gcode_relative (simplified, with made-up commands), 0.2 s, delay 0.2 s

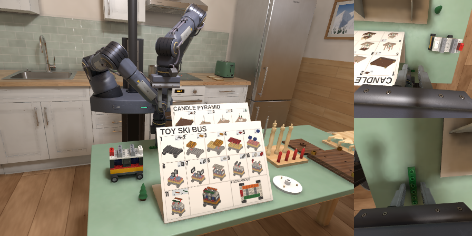R 318 133 772, 0 -1 -100, 99 16 0, 33. L 490 129 1052, -1 0 -100, 9 -100 0, 23. Base. Camera 1311 12 1298, -92 20 -34, 18 98 6

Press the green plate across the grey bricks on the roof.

T1 G91 G1 X0.0 Y0.0 Z0.0 A0.0 B0.0 C0.0 S0.4
